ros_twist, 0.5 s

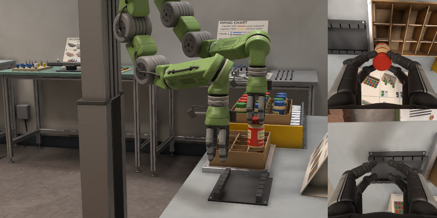R 364 -442 62, 0 -1 -100, 9 100 0, 24, tips 19 -20 146, 18 20 146, -18 20 146, -18 -20 147. L 475 -193 118, 0 1 -100, 10 100 1, 20, tips 20 17 146, 18 -19 146, -18 -20 146, -18 19 146. Base. Camera 454 -1881 474, -17 97 -19, 99 17 -1

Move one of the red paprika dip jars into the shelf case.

right_twist: {linear: {x: -0.001, y: 0.000, z: -0.001}, angular: {x: 0.00, y: 0.00, z: 0.00}}
right_gripper: {position: 0.024}
right_thumb: {thumb_x: 0.000, thumb_y: 0.000, thumb_z: 0.000}
right_index: {index_x: 0.000, index_y: 0.000, index_z: 0.000}
right_middle: {middle_x: 0.000, middle_y: 0.000, middle_z: 0.000}
right_ring: {ring_x: 0.000, ring_y: 0.000, ring_z: 0.000}
left_twist: {linear: {x: -0.001, y: -0.002, z: -0.007}, angular: {x: 0.00, y: 0.00, z: 0.00}}
left_gripper: {position: 0.005}
left_thumb: {thumb_x: -0.002, thumb_y: 0.001, thumb_z: 0.002}
left_index: {index_x: 0.002, index_y: -0.001, index_z: 0.000}
left_middle: {middle_x: 0.002, middle_y: 0.001, middle_z: 0.001}
left_ring: {ring_x: 0.002, ring_y: 0.001, ring_z: 0.000}
cmd_vel: {linear: {x: 0.000, y: 0.000}, angular: {z: 0.000}}
